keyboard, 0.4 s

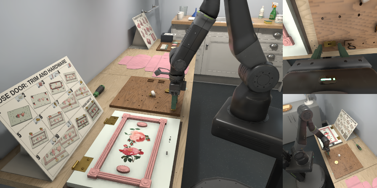R 156 515 900, 0 100 1, 25 0 97, 53. Base. Camera 545, 0 46 89, 100 0 0

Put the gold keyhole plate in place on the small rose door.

> f9
